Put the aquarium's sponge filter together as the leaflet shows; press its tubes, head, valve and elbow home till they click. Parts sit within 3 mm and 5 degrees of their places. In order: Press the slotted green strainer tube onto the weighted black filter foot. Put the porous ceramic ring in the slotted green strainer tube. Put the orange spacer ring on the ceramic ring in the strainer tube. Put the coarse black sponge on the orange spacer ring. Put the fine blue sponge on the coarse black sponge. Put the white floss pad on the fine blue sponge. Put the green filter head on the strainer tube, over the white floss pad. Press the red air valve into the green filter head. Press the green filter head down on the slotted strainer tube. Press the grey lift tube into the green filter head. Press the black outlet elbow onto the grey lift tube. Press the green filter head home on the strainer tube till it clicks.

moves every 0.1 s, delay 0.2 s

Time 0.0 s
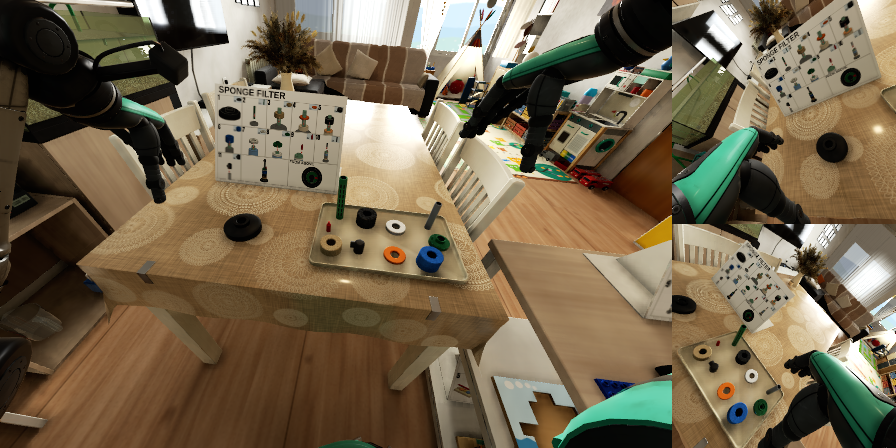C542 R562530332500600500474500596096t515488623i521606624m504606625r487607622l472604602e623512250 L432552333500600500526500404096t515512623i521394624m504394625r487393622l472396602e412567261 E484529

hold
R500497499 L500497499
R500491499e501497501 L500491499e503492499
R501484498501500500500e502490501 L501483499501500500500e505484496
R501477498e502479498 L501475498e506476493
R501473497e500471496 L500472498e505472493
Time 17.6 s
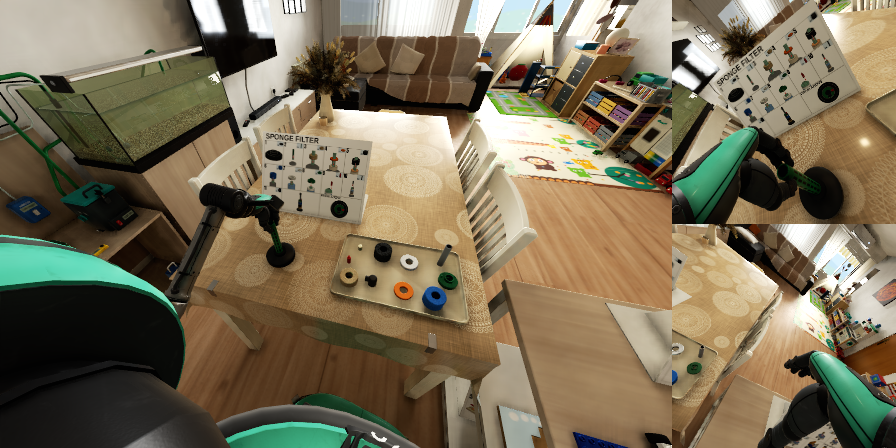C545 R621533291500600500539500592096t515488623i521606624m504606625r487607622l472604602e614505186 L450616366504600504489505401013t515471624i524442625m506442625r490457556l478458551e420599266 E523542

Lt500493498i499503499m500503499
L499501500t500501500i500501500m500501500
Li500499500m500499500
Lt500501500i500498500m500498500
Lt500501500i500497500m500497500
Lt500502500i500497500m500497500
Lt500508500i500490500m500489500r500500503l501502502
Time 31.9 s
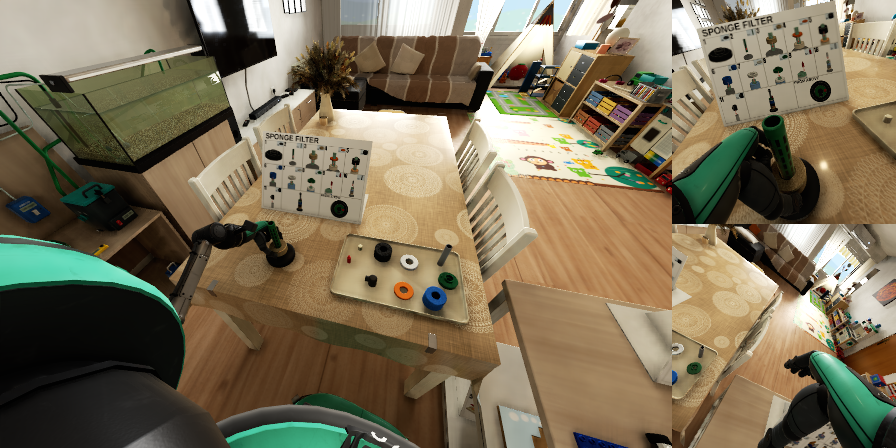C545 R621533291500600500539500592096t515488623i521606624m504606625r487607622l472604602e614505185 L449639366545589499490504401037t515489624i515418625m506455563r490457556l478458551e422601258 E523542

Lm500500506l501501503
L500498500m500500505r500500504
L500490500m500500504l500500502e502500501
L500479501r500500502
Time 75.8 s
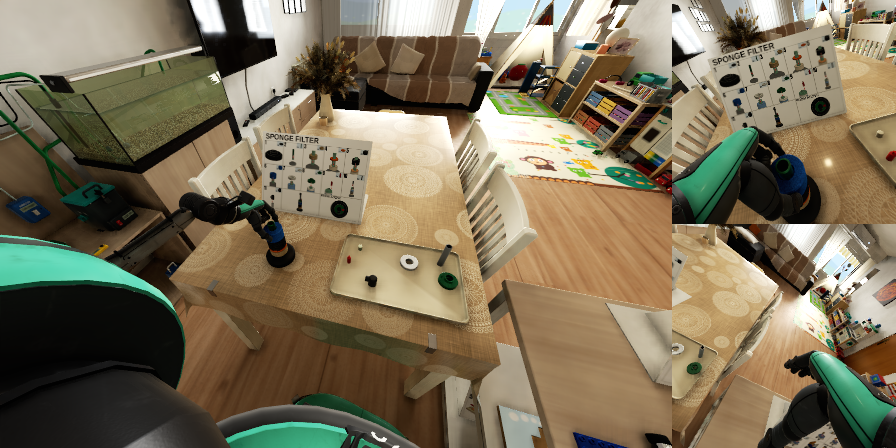C545 R621534291500600500539500592096t515488623i521606624m504606625r487607622l472604602e614505185 L450619366538592498489502401036t515489624i515420625m506455562r490457556l478458551e390574267 E523542

Lt500507500i500491500m500501506r500501504l500501503
Lm500500506r500502507l501502505
Lm500500506l500501504
L500495501m500500506r500499503l500500502
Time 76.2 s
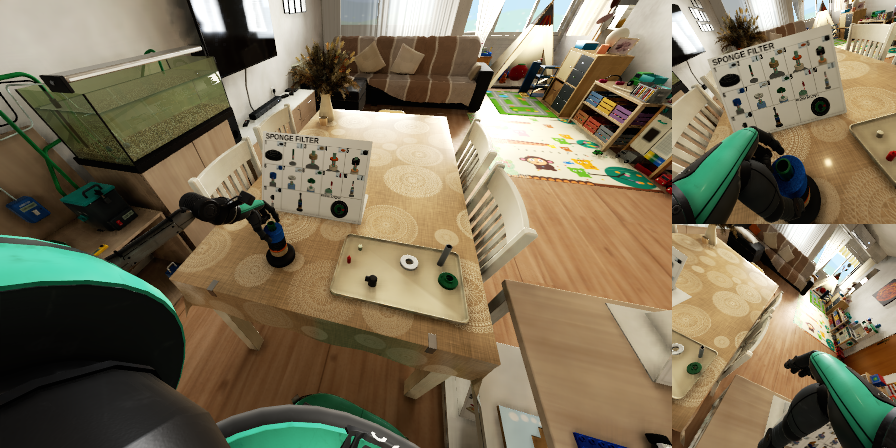C545 R621534291500600500539500592096t515488623i521606624m504606625r487607622l472604602e614505185 L450619366538592498489502401047t515496624i515411626m506456568r490459561l478460555e390574267 E523542

L500487501r500500502l500500502
L506476501r500500502
L516467500
L532470498l501500501
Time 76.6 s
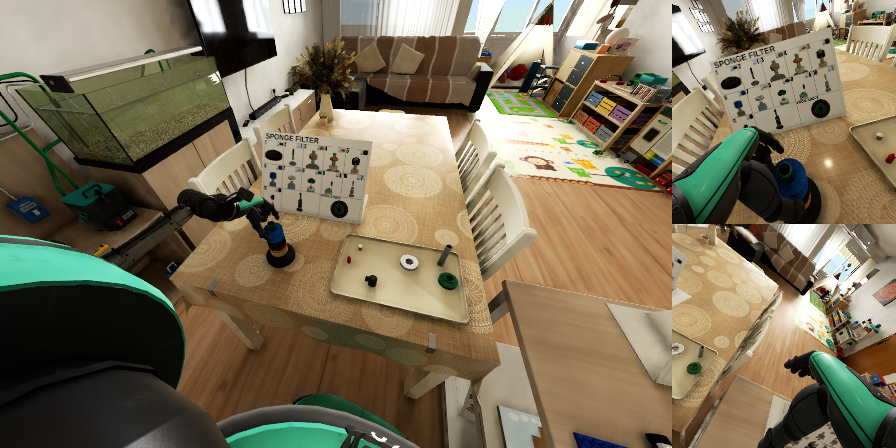C545 R621534291500600500539500592096t515488623i521606624m504606625r487607622l472604602e614505185 L451614366538592498490502401049t515497624i515410625m506456574r490459565l478460558e389573268 E523542

L547486495r500501501l501500501
L556502493501503501500t500499500i500501500
L558509493502507504500
L557511493503510506500
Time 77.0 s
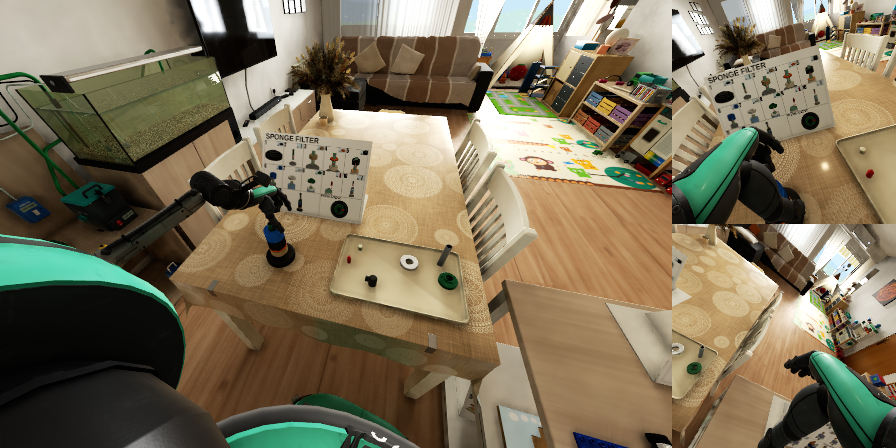C545 R621534291500600500539500592096t515488623i521606624m504606625r487607622l472604602e614505185 L467608364538593497488502401048t515497624i515410625m506456574r490460566l479461559e392573276 E523542

L557512493503510507500
L557514493503510507500
L558514493503510506500
L557515493503510506500
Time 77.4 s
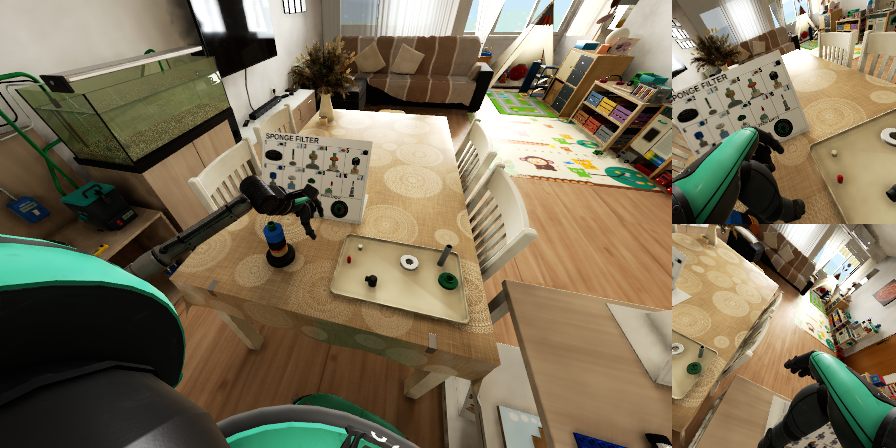C545 R621534291500600500539500592096t515488623i521606624m504606625r487607622l472604602e614505185 L490613362528596496475504403047t515496624i515411625m506456574r490460566l479461559e405581286 E523542

L556515494502510506500
L556515494503510506500
L556516493503509506500
L556517493503510507500
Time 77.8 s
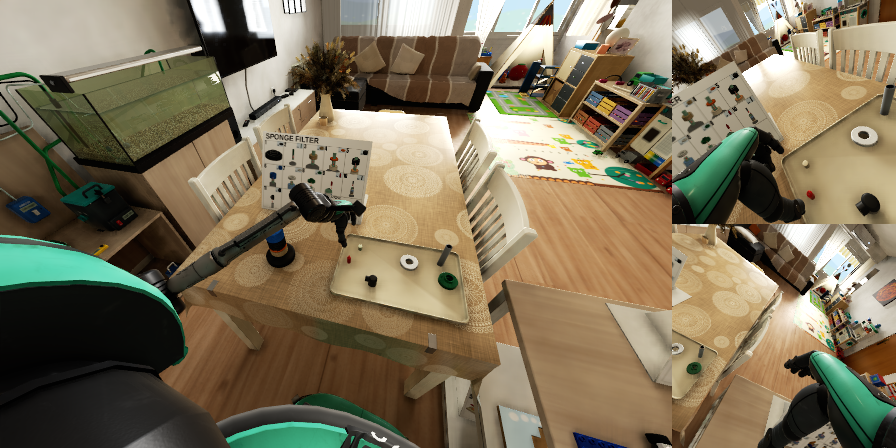C545 R621534291500600500539500592096t515488623i521606624m504606625r487607622l472604602e614505185 L512619359519598496461504408047t515496624i515411625m506456574r490460566l479461559e422588293 E523542

L556517494503511507500
L554516495503511507500
L548517495503509505500
L543517495502505503500
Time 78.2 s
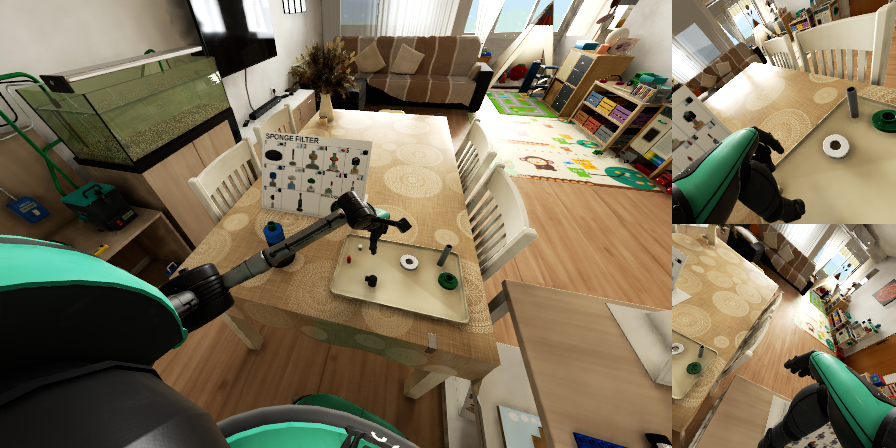C545 R621534291500600500539500592096t515488623i521606624m504606625r487607622l472604602e614505185 L534626357509600498447503415047t515496624i515411625m506456574r490460566l479461559e442590298 E523542

L541519495501502501500
L536518496
L527516498
L516510499
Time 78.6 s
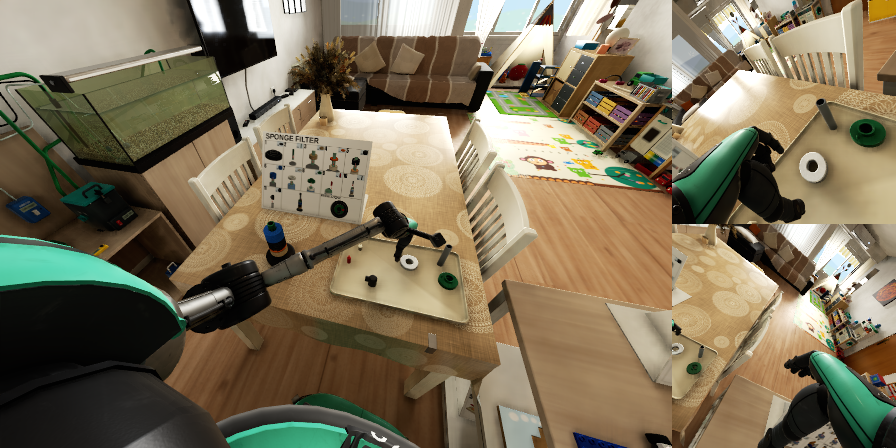C545 R621534291500600500539500592096t515488623i521606624m504606625r487607622l472604602e614505185 L551633355505600499443502418047t515496624i515411625m506456574r490460566l479461559e458589298 E523542

L507505500
hold
hold
hold
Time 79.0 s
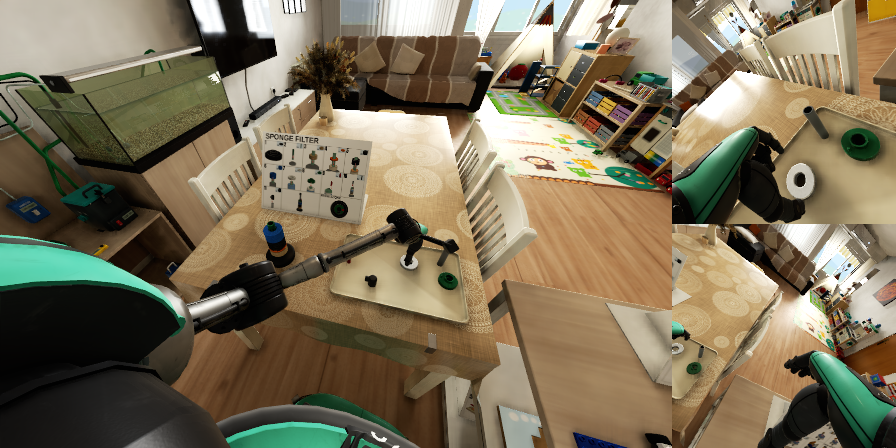C545 R621534291500600500539500592096t515488623i521606624m504606625r487607622l472604602e614505185 L555636355505600499443502418047t515496624i515411625m506456574r490460566l479461559e462589297 E523542

hold
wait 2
L499505500
L499512500
L500520500
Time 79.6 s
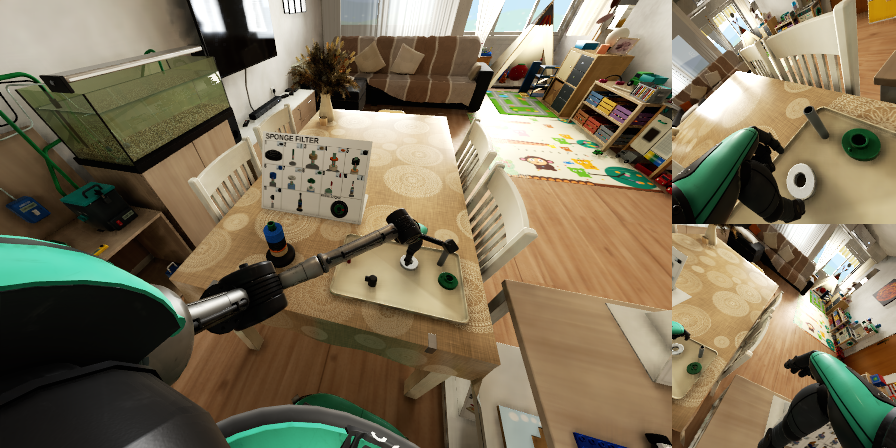C545 R621534291500600500539500592096t515488623i521606624m504606625r487607622l472604602e614505185 L555637355506600499443503418047t515496624i515411625m506456574r490460566l479461559e462589297 E523542

L501524500e503501499
L500521500
L499515501t500497500i500502500
L500508500t500491500i500508500
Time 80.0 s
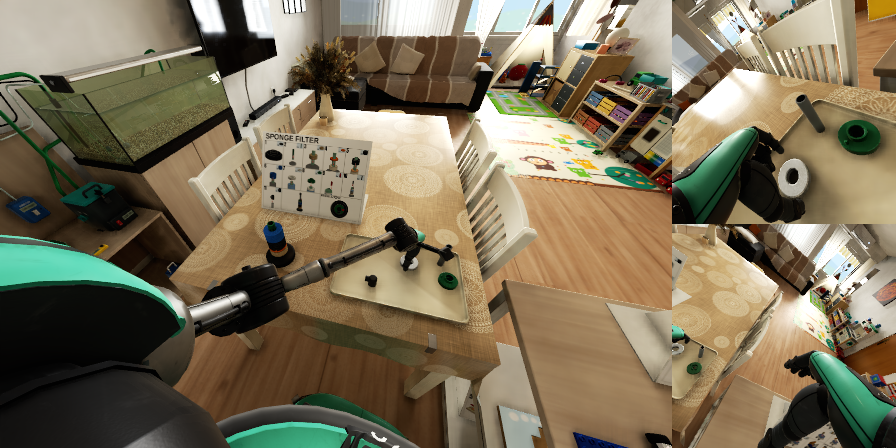C545 R621533291500600500539500592096t515488623i521606624m504606625r487607622l472604602e614505185 L555645355506600499443502418047t515496624i515411625m506456574r490460566l479461559e463589296 E523542

L500504500t500487500i500512500
Lt500499500i500501500
Lt500495500i501505500m500500499r500500499l500500499
L500500500t500492499i501508499m500500497r500500497l500500497
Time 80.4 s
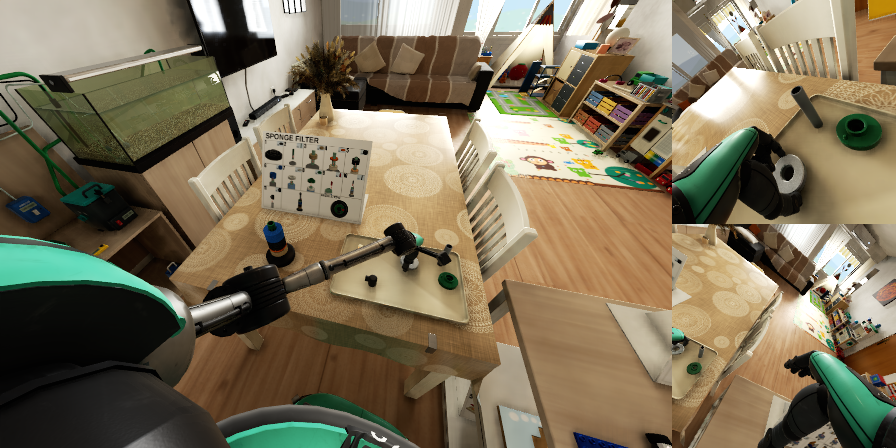C545 R621533291500600500539500592096t515488623i521606624m504606625r487607622l472604602e614505185 L555647355506600499443503418035t515487624i515419626m506456574r490460566l479461559e463589296 E523542

hold
Lt500491499i500509499m500500497r500500497l501499497
Lm500500497r500500497
Lm500500497l501499498
Lt501491499m500500497r500500497l500500498
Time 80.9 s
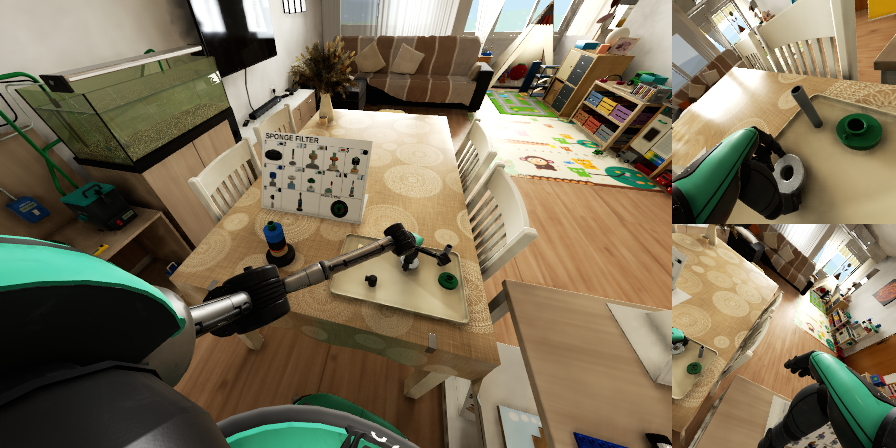C545 R621533291500600500539500592096t515488623i521606624m504606625r487607622l472604602e614505185 L555647355506600499443503418032t515486624i515421625m506456570r490460562l479460556e463589296 E523542

hold
L500496500m500500497r500499497l500500498
L500489501
L498477501m500500497r500499498l500499498
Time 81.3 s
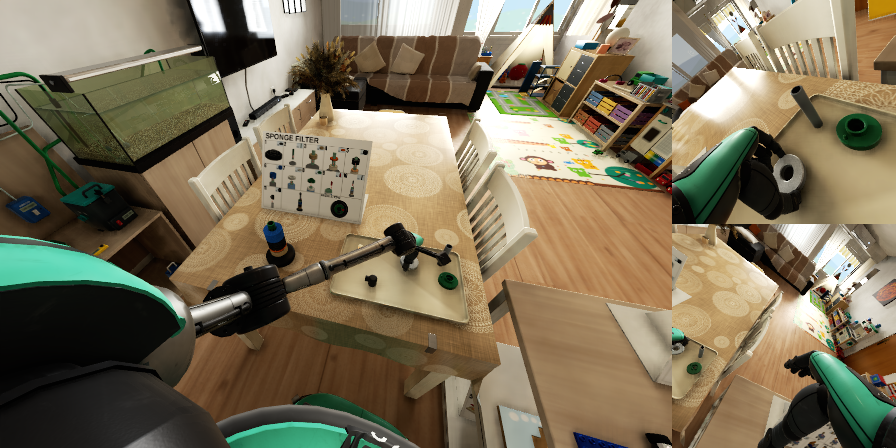C545 R621533291500600500539500592096t515488623i521606624m504606625r487607622l472604602e614505185 L555647355506600499443503418032t515486624i515421625m506456566r490460559l479460553e463589296 E523542

L494465501
L483461501500498500500
L468466502499495500500m500499499r500498499
L455473504499493500500
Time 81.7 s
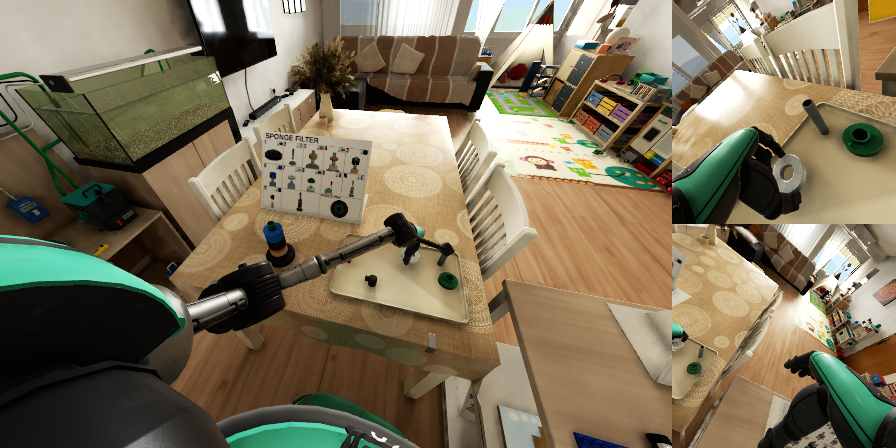C545 R621533291500600500539500592096t515488623i521606624m504606625r487607622l472604602e614505185 L553635355506600500444503417032t515485624i515421625m506456563r490459557l478459551e459589298 E523542

L450476506499493500500
L448478506500493501500
L446480505500493501500e457495499
L445481505499493501500
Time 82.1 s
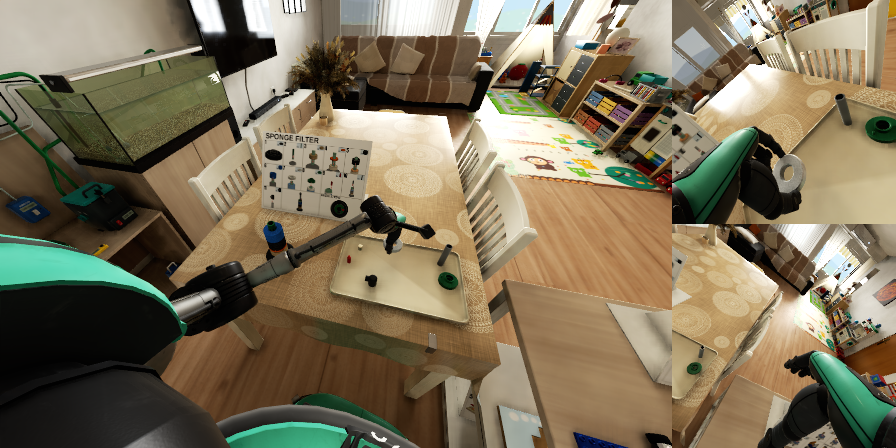C545 R621533291500600500539500592096t515488623i521606624m504606625r487607622l472604602e614505185 L534625357506600500452503412033t515485624i515421625m506455562r490457556l478459551e444590298 E523542

L446481505499493500500
L447483505499493500500
L447483506500492500500
L447483507500492501500
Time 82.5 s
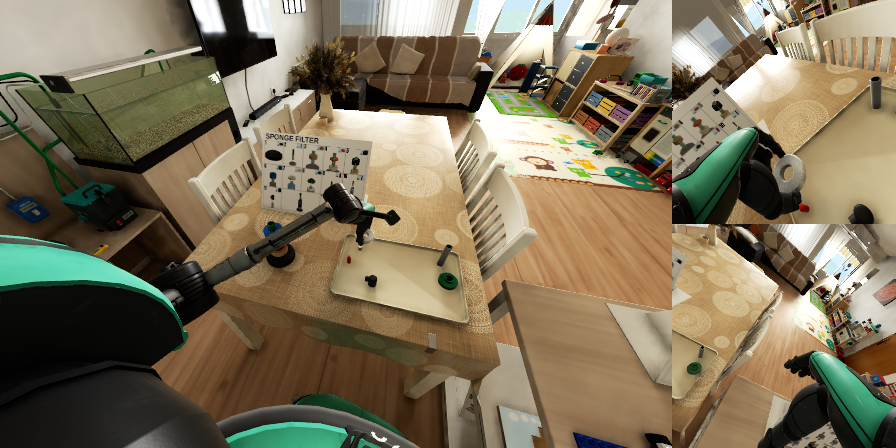C545 R621534291500600500539500592096t515488623i521606624m504606625r487607622l472604602e614505185 L513617359506600501461503408033t515485624i515421625m506455562r490457556l478459551e427587296 E523542

L447483506499493501500
L447485505499493501500
L447486506499493500500t499491499i501509499
L447487506500492500500
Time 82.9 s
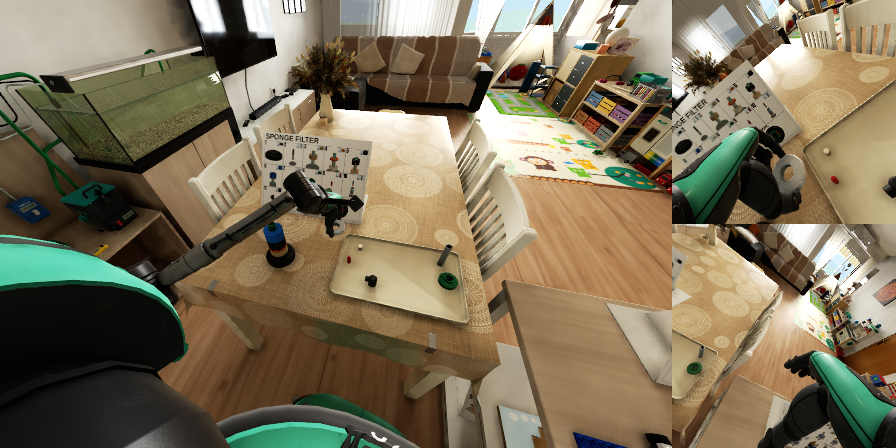C545 R621534291500600500539500592096t515488623i521606624m504606625r487607622l472604602e614505185 L491611362506600501471503404033t515485624i515421625m506455562r490457556l478459551e411582292 E523542

L445487505500492500500e462472486
L446489504500492501500
L448491504499492501500
L453494504499493500500
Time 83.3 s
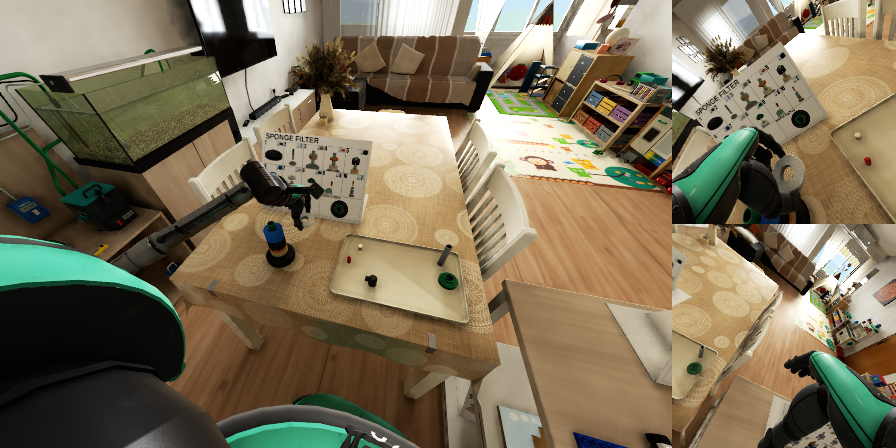C545 R621533291500600500539500592096t515488623i521606624m504606625r487607622l472604602e614505185 L470605364506600502481503402032t514485624i515421625m506455562r490457556l478459551e396571286 E523542

L459499504500495500500
L468505503500497501500
L477510502
L486510501
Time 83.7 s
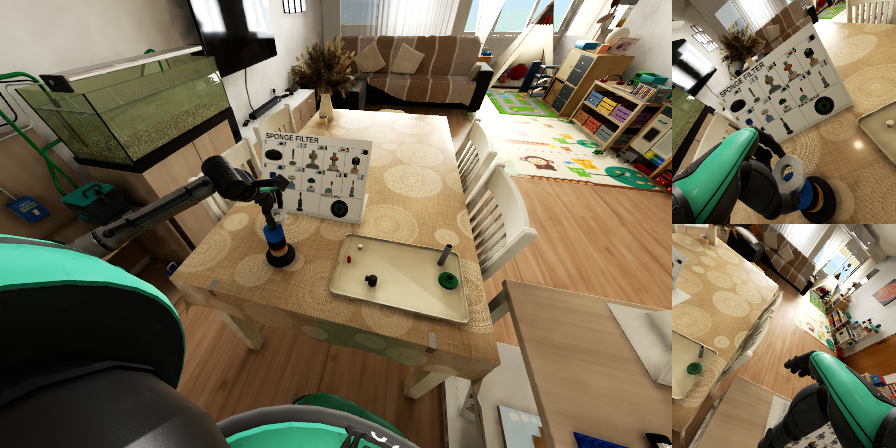C545 R621533291500600500539500592096t515488623i521606624m504606625r487607622l472604602e614505185 L453605366506600502489503401032t514485624i515421625m506455562r490457556l478459551e388563279 E523542

L494506500
hold
hold
hold
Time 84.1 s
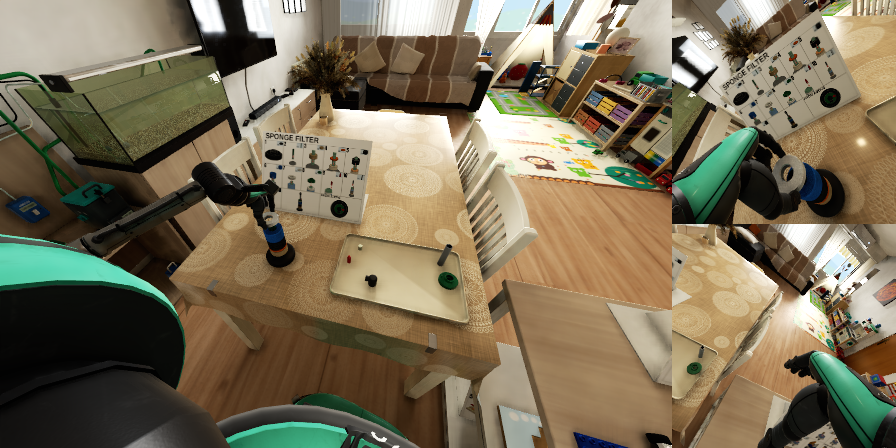C545 R621533291500600500539500592096t515488623i521606624m504606625r487607622l472604602e614505185 L449607366505600502489502401032t514485624i515421625m506455562r490457556l478459551e387564277 E523542

Lt501491499
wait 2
L501500499500500499500
L502501498500500498500
L502504498
L501508499
L500511500
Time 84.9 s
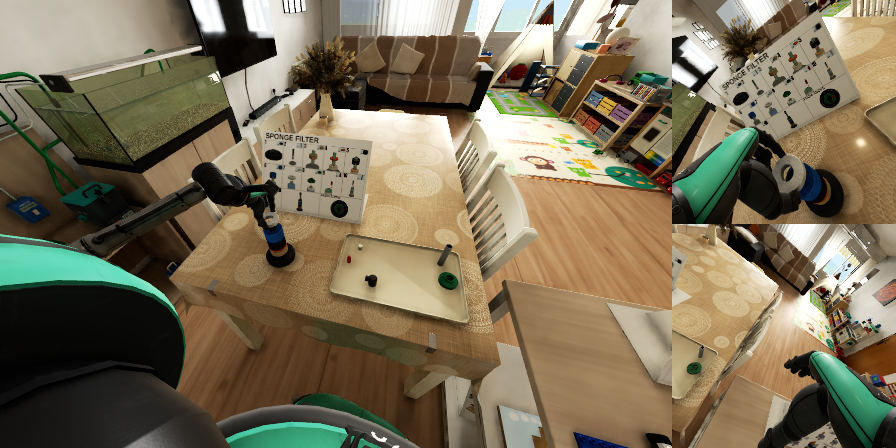C545 R621533291500600500539500592096t515488623i521606624m504606625r487607622l472604602e614505185 L450608365507600502489503401032t514485624i515421625m506455562r490457556l478459551e387565276 E523542

L500512500
L500511500
L500510499
L500507499
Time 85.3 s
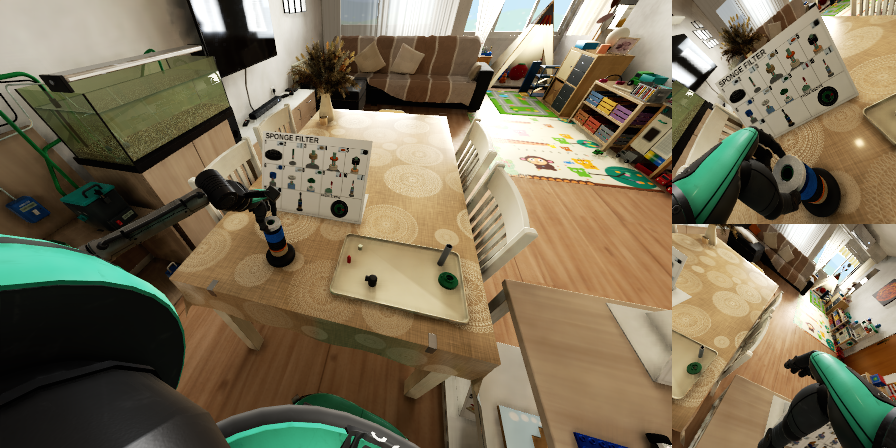C545 R621533291500600500539500592096t515488623i521606624m504606625r487607622l472604602e614505185 L450612365507600502489503401032t514485624i515421625m506455562r490457556l478459551e388566275 E523542

hold
L500500500501500500500
hold
hold
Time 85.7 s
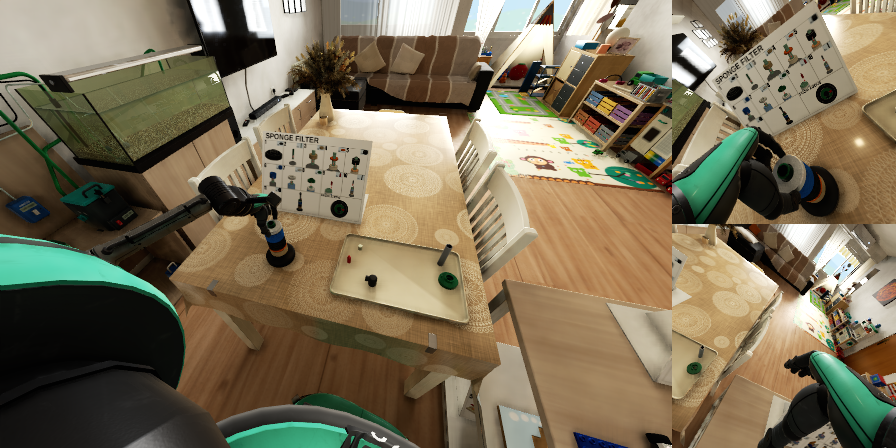C545 R621533291500600500539500592096t515488623i521606624m504606625r487607622l472604602e614505185 L450615365507600502489503401032t514485624i515421625m506455562r490457556l478459551e388567275 E523542

hold
L500499500t501496500i501504500
L500498501t501500500i500501500
Lt500501500i500499500
Lt500501500i500498500
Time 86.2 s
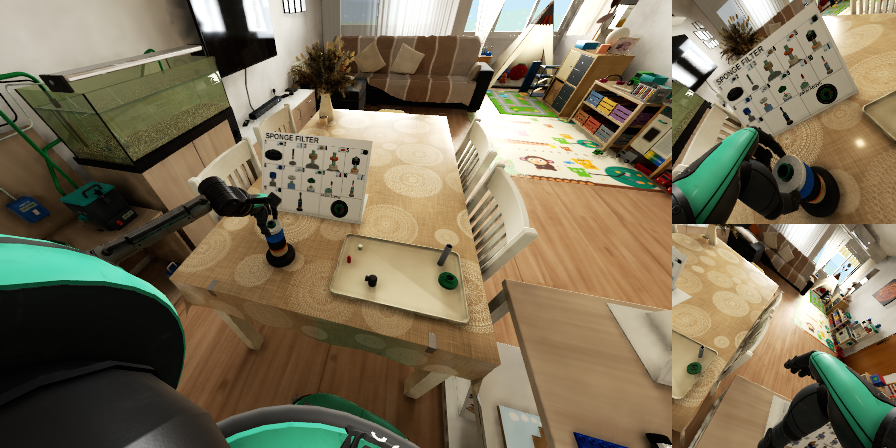C545 R621533291500600500539500592096t515488623i521606624m504606625r487607622l472604602e614505185 L450614365507600503489503401033t515486624i515420625m506455562r490457556l478459551e388567275 E523542

Lt499502500i500498500
Lt500503500i500497500
Lt500508500i500492500m500501504r500500503l500500502
Li500493500m500502507r500501504l500501503
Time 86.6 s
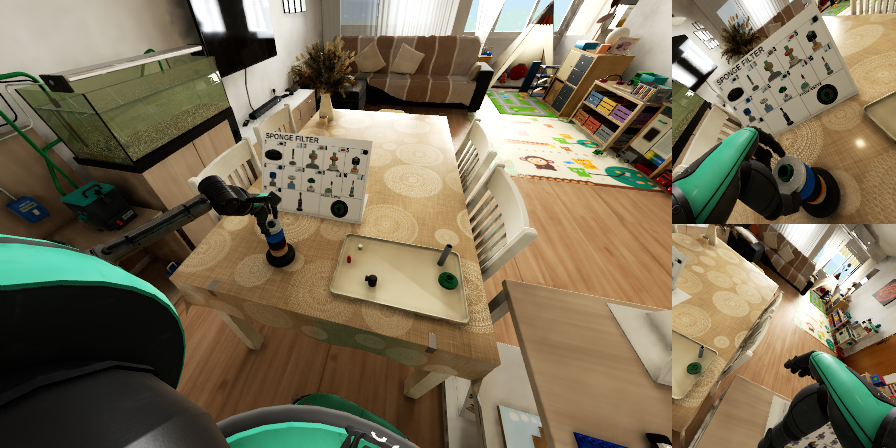C545 R621533291500600500539500592096t515488623i521606624m504606625r487607622l472604602e614505185 L450614365507600503489503401037t515489624i515417625m506455562r490457556l478459551e388567275 E523542

Li500496500m500502508r500503504l501502506
Lm500500506r500502505
L501495499m500499504r500501505l500500503
L502487499m500499503r500499503l500500502
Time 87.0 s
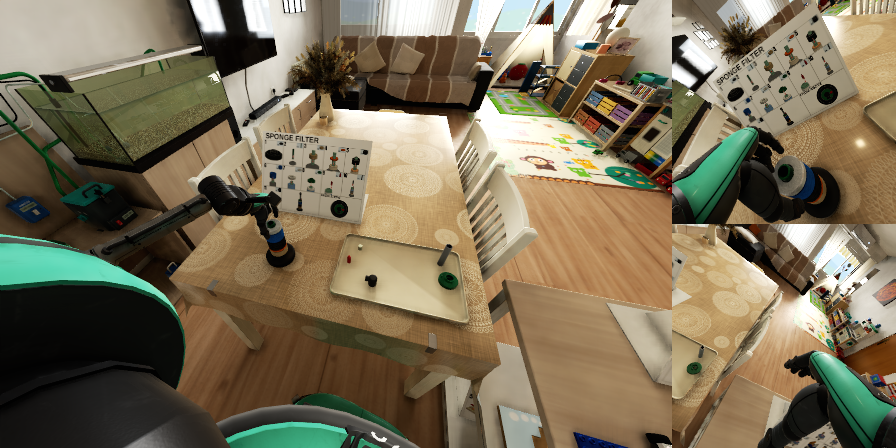C545 R621533291500600500539500592096t515488623i521606624m504606625r487607622l472604602e614505185 L450614365507600503489503401046t515495624i515411625m506457571r490460562l479461557e388567275 E523542

L512480497r500500502l500500502
L528478495m500500501r500500502
L542483492500501500500t500494500i500506500
L550492492500502500500t500488500i500511500
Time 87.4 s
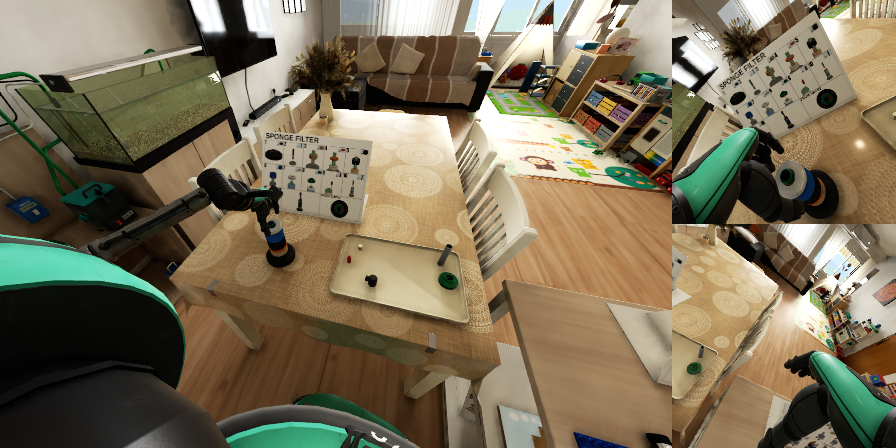C545 R621533291500600500539500592096t515488623i521606624m504606625r487607622l472604602e614505185 L453609364507600503489503401047t515496624i515411625m506456574r490460565l478460559e388566276 E523542

L552500491501506501500t500488500i500512500
L549503491502512503500t500494500i500506500
L549504489503516504500t501493499i501508499m500500499r500500499
L552505488503517503500t500501500i500502500m500501500r499500500
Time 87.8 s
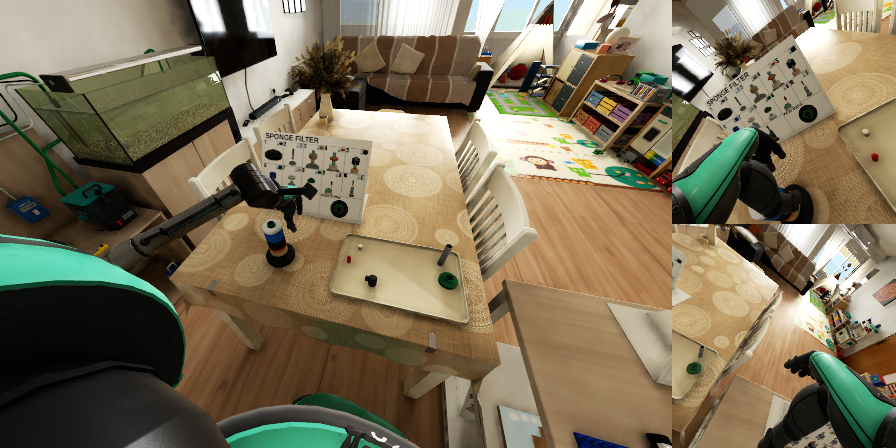C545 R621533291500600500539500592096t515488623i521606624m504606625r487607622l472604602e614505185 L475606360505600503481504402029t515484624i515423625m506456574r490460566l478460559e398573286 E523542

L556506486503517503500t500498500i500502500m500500501
L557505486503517503500t500493499i500508499m500500499r500500499
L558505486503517503500t501480496i502520495m500500497r500500497l501500498
L557506487503517503500t500499500i500501500m500500501r501500500l500501500
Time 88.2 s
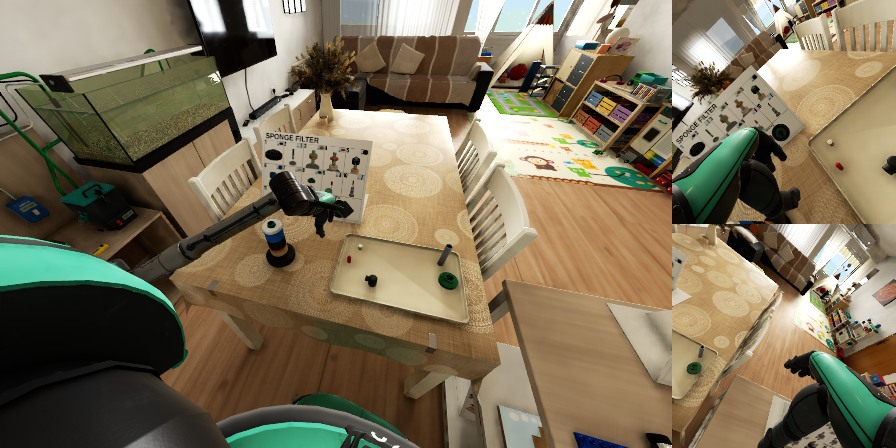C545 R621533291500600500539500592096t515488623i521606624m504606625r487607622l472604602e614505185 L497608355501600507458506410022t515480624i515428625m506457574r490460566l478460559e411581293 E523542

L557507487504516503500t499506502i499491502m500500502r500500501
L557507486504516503500
L557507486503517503500t500504501
L557506488503517503500
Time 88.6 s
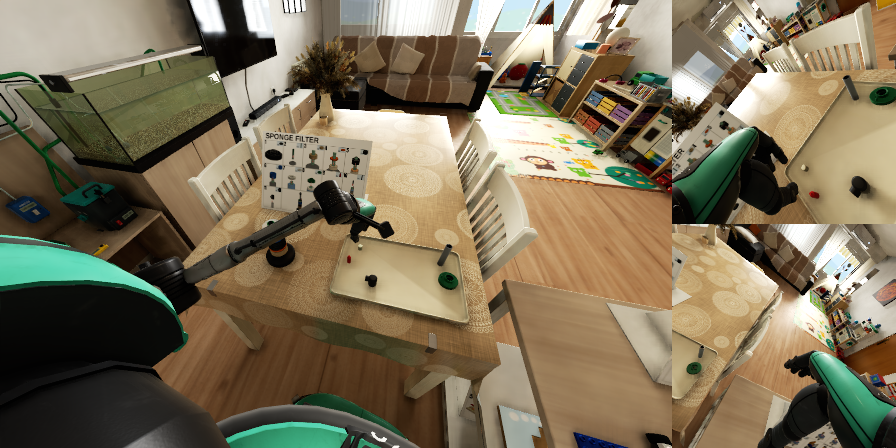C545 R621533291500600500539500592096t515488623i521606624m504606625r487607622l472604602e614505185 L517611351498599511440508420019t515477624i515429625m506457574r490460565l478461559e424585297 E523542

L557506489503517503500
L558506489503516503500e543496510
L554507489503517503500
L548508489504518503500
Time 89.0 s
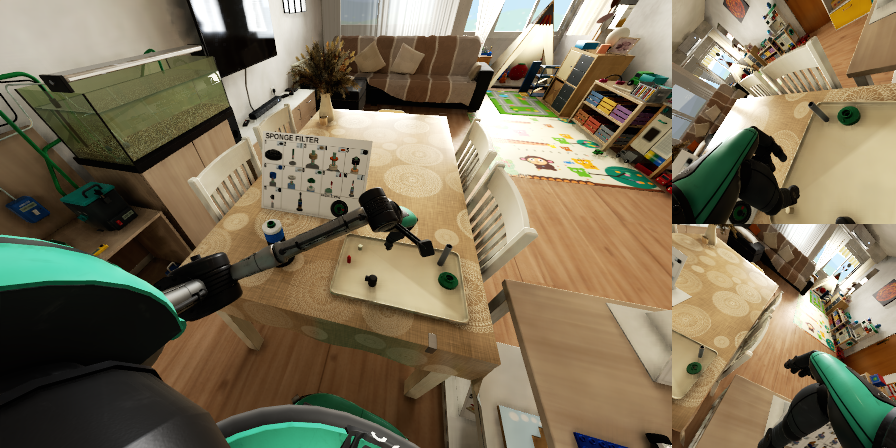C545 R621533291500600500539500592096t515488623i521606624m504606625r487607622l472604602e614505185 L543614346495599516421506439023t515479625i515427625m506457574r490460566l478461559e445586302 E523542

L541511491503517503500
L537512493502513502500
L536516494501508501500
L537521492
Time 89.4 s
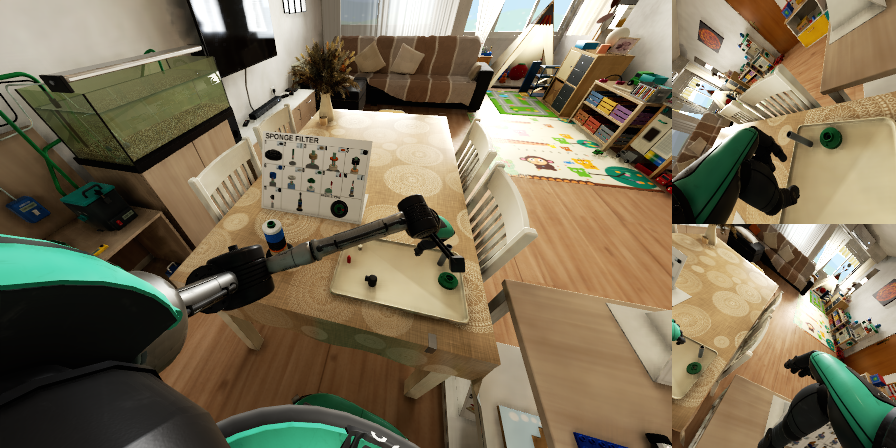C545 R621533291500600500539500592096t515488623i521606624m504606625r487607622l472604602e614505185 L561618342495597522409504458023t515479625i515427625m506457574r490460566l478461559e459583304 E523542

L536527492
L534532493
L527531495
L520525496e520496492
